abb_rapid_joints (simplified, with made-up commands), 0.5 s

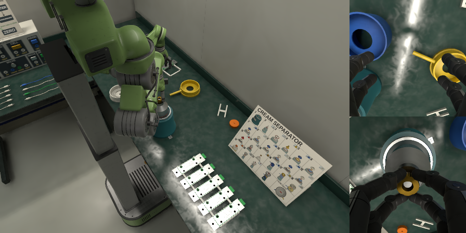R joints -49 -50 74 93 111 158 97, 256 1 1039, 1 0 -100, 45 89 0, 6, tips 20 -9 145, 18 13 145, -18 8 145, -18 -7 146. L joints 8 -35 75 69 125 141 -52, 415 245 1003, -1 1 -100, 98 18 0, 94, tips 18 55 147, 18 -55 147, -18 -55 146, -18 55 146. Torso joints 848. Base. Camera -136 -773 1919, 34 54 -77, 83 -55 -2
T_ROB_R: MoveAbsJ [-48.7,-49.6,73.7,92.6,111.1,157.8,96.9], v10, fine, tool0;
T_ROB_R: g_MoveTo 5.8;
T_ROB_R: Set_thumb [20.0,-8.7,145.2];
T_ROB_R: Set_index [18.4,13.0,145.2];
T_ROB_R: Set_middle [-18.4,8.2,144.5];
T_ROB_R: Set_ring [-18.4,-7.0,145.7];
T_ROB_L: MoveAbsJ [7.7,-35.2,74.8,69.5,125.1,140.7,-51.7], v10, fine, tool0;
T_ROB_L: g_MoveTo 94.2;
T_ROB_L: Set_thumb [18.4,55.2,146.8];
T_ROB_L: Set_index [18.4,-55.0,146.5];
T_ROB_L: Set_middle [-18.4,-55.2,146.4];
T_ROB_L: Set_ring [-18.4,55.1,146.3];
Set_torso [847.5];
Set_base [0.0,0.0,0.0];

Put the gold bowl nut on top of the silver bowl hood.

T_ROB_R: MoveAbsJ [-48.8,-48.4,71.6,94.3,108.4,161.1,143.1], v20, fine, tool0;
T_ROB_R: g_MoveTo 0.0;
T_ROB_R: Set_thumb [15.1,14.2,131.2];
T_ROB_R: Set_index [25.4,-26.9,115.2];
T_ROB_R: Set_middle [-9.4,-18.8,128.5];
T_ROB_R: Set_ring [-9.4,24.9,124.6];
T_ROB_L: g_MoveTo 94.9;
T_ROB_L: Set_thumb [18.4,55.5,146.7];
T_ROB_L: Set_middle [-18.4,-55.6,146.3];
T_ROB_L: Set_ring [-18.4,55.6,146.2];
Set_base [-0.1,0.2,0.0];
